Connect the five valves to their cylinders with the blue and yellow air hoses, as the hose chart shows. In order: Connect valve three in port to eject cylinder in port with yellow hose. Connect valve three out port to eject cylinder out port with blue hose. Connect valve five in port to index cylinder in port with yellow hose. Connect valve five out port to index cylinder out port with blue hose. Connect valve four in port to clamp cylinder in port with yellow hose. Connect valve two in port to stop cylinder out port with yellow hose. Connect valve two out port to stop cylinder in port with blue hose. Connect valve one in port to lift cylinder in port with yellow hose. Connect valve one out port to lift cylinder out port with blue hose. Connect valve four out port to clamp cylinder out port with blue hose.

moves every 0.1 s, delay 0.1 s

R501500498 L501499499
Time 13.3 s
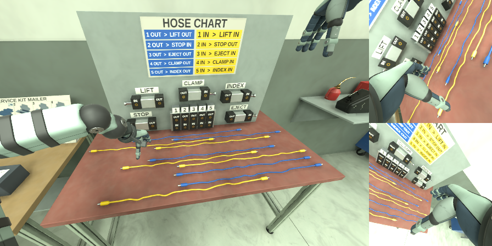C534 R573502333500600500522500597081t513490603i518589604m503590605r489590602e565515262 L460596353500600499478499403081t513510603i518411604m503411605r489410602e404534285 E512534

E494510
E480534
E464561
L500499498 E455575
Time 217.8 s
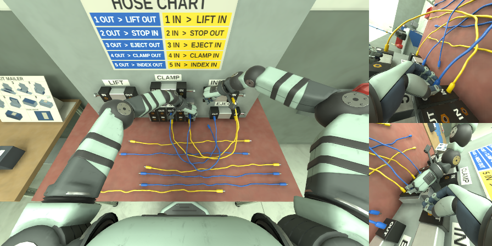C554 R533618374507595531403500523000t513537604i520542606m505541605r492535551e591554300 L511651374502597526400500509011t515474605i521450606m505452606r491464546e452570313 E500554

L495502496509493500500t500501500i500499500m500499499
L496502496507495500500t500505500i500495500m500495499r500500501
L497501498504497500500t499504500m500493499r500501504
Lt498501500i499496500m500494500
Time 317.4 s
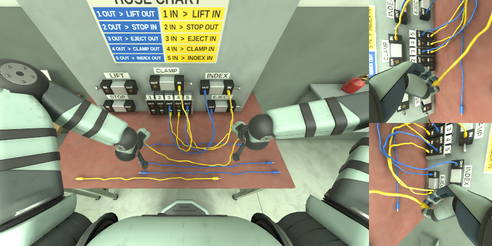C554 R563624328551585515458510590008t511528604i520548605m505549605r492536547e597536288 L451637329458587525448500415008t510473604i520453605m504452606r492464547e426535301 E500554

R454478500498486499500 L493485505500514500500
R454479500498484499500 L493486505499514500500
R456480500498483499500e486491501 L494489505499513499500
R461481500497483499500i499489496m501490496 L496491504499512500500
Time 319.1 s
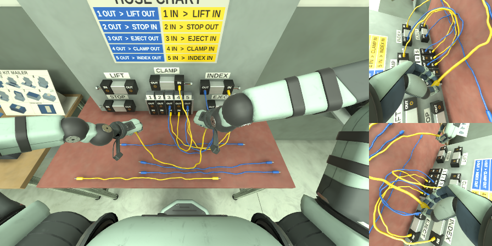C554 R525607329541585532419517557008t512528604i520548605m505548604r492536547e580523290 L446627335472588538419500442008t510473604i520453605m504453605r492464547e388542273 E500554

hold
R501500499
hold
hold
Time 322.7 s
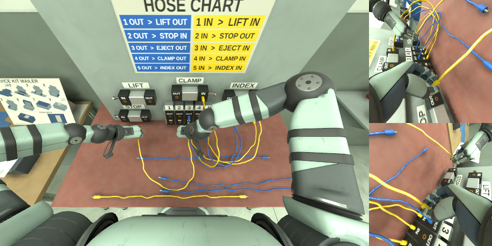C554 R503643337529587540405522522008t510528604i520547605m505549605r492536547e566550309 L443643338492590543402500482008t510473604i520453605m504453605r492464547e386553275 E500554

R478542512496488500500e480537510 L496523510496514500500
R481542518493490500500t504522492i498491497m499488495e481536507 L497524515494513500500
R489536525489493500500e483532504 L499524523491508499500
R497527532487497500500 L501522530488503499500
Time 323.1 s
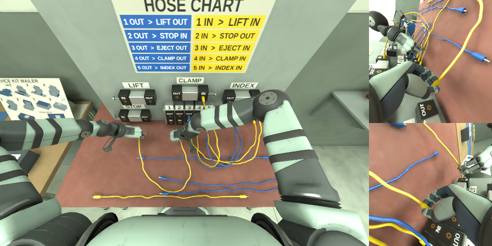C554 R495660343524590536403524506008t511528604i520548605m505549605r492536547e560562312 L442653343500593537400500500008t510473604i520453605m504453605r492464547e391556284 E500554

R501515531489500501500 L502513529489501500500
R501504525493500501500 L502504524492500501500
R501498514496500500500 L501499513496499501500
R501498503 L500498503
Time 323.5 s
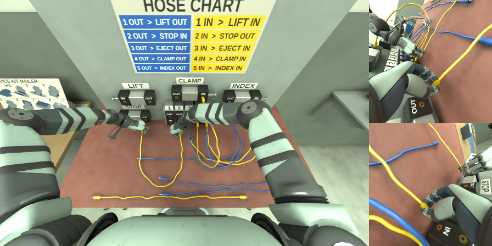C555 R495666355523595522403524501008t511528604i520548606m505549605r492536547e551571311 L442659354500597523400500501008t510473604i520453605m504453605r492464547e403562296 E500554

hold
hold
hold
hold
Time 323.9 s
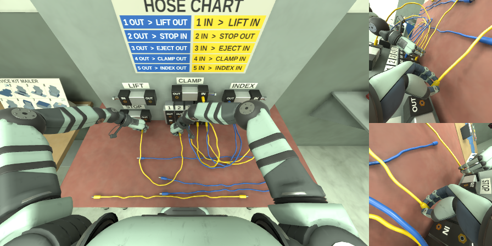C554 R495666356524595522403524501008t511528604i520548606m505549605r492536547e551572312 L442659355500597523400500501008t510473604i520453605m504453605r492464547e403562297 E500554

L502499499
R501499500 L502498499
hold
L501499499
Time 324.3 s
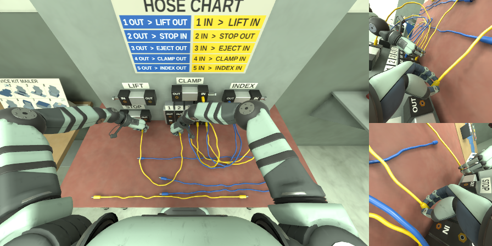C554 R495666356524595522403524501008t511528604i520548606m505549605r492536547e551572311 L443658355500597523400500501008t510473604i520453605m504453605r492464547e403562297 E500554

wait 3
L501499499
hold
Rt504522491m499488493
hold
R502499500 L501499500499501500500
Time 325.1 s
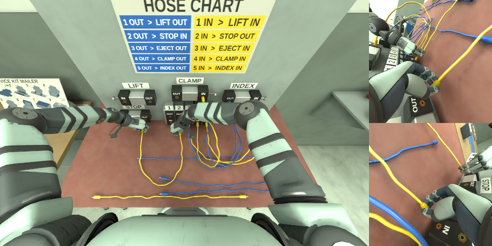C554 R495666356524595522403524501008t511528604i520548606m505549605r492536547e551572311 L443659355500597523400500501008t510473604i520453605m504453605r492464547e403562297 E500554

R502499507502503501500 L501498507497501500500
R502500514503505501500 L501498514496501500500
R501500517503505500500 L501498518495501500500
R501500518502504500500 L501499518496501500500
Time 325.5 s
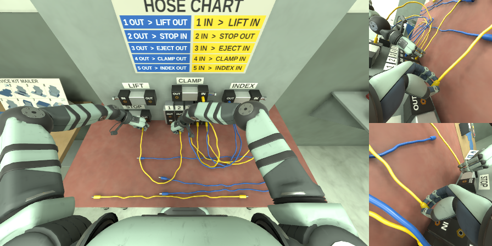C554 R495666360524594524403523505008t512528604i520548606m504548605r492536547e550573312 L443658359500598519400500502008t510473604i520453605m504453605r492464547e407564300 E500554

R501499515501503500500 L501499514498501500500
R500499511 L501498510
R500499506501500500500 L502499505
R501500502 L502500501
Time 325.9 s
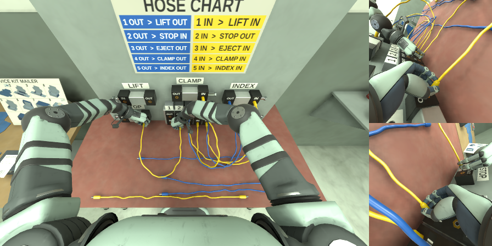C554 R495666367525594524403524510008t512528604i520548606m504548605r492536547e545576310 L443658366501599515400500504008t510473604i520453605m504453605r492464547e413569303 E500554

R501500499
hold
L501499499
Lt503477490m500511494
hold
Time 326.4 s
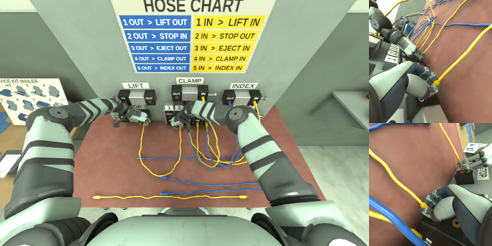C554 R495666368525594525403524510008t512528604i520548606m504548605r492536547e545576311 L443659366501599515400500504008t510473604i520453605m504453605r492464547e413569304 E500554

Rt502522491i498490496m500490495
R501499498 L501498498
R501499497 L501498497
hold
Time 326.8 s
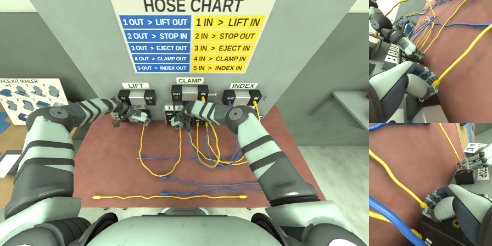C554 R495666368525594525403524510008t512528604i520548606m504548605r492536547e545576311 L443659366501599515400500504008t510473604i520453605m504453605r492464547e413569304 E500554

hold
hold
R501500500497497500500 L501500500
R500501502495495500500 L501501501
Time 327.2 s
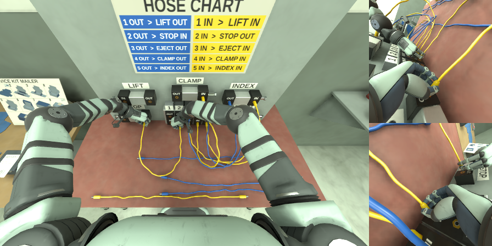C554 R495666367525594525403524510008t512528604i520548606m504548605r492536547e545576311 L443659366501599515400500504008t510473604i520453605m504453605r492464547e413569304 E500554

R500502501497496500500t502519493i498491497m500491496 L502501501
R500501501t501516494i498493497m501493496 L502500501
L502499501
R501498500 L502499501
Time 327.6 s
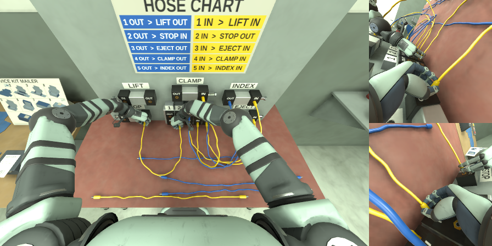C554 R495667368524595522403524503008t512527604i520548606m505548604r492536547e541579310 L443659367501599515400500504008t510473604i520453605m504453605r492464547e414570304 E500554

Rt501517494m499492497 L501499500
R501499500
Rt500517494
Rt500519493i499491497m499491496
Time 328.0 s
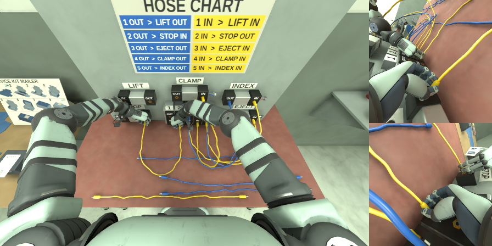C554 R495667369524595522403524504009t513527604i520549605m505548605r492536547e541579310 L443659368501599515400500504008t510473604i520453605m504453605r492464547e415571305 E500554

R502499499501500500500t501524489i498488495m499489494 Lt503474489i497512495m501513493
R502498500504498500500t502528487i497486495m499487493 L501499500501500500500t503472487i497513494m500514492
R501497500506497500500t502529486m500486493 L501498500502501500500t503471487m499512494
R501496501505498500500i497485494 L501498500503501500500t503471486m496509496
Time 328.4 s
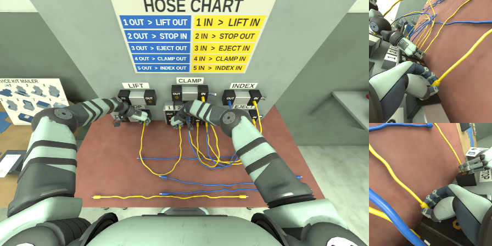C554 R495667369524594524403524503008t513528604i520549606m504548605r492536547e542578310 L443659368501599516400500503007t511473604i520453605m508453605r492464547e415571305 E500554

R501495503504499501500 L501498502
R501497504504499501500 L501498503503500500500m498512494
R501498505504499500500 L502498504504500500500m499514492
R502498505504499500500 L501499505504500500500
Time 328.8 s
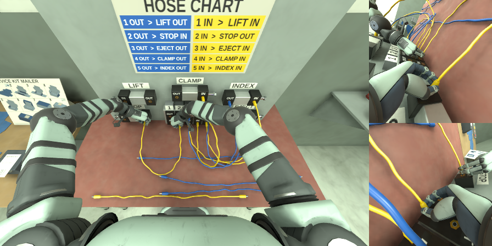C554 R495666370523592530403524502007t513528604i520548606m508547605r492536547e544577311 L443659369501598519400500504007t511472603i520452605m506452605r492464547e414571305 E500554

R502497506 L501499506503500500500t503472487i496514494m497512494
R502498507503500500500 L501498506503500500500
R502498507
R502498504500500500500 L501499503500500500500i499514495
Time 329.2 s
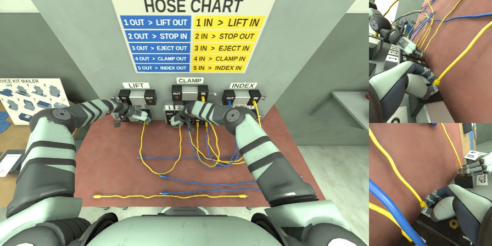C554 R495666371523591534403524502007t514528604i520548606m508548605r492536547e544577312 L443659370501597523400500504008t512472604i518452605m508452605r492464547e414571305 E500554

R501498503499501501500 L501499502498500500500
hold
hold
Rt500528486i497486494m496486492
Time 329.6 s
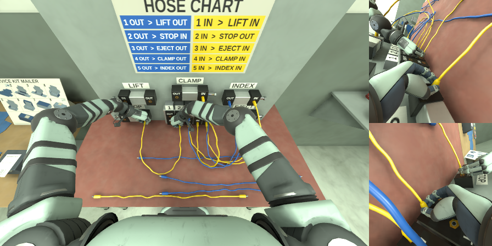C554 R495666371523592532403524502007t514528604i520548606m508548605r492536547e544577311 L443659370501598521400500504008t512472604i520452606m508452605r492464547e414571305 E500554

hold
R502499503t500522491i498490496m497489494 Lt501479491i498511495m497510495
R502498501t500508498i499496499m500496499 L501499500t500492498i499504499m499504499
R502498499t500499500i499500500m502500500 L501499499t500501500i500499500m501500500
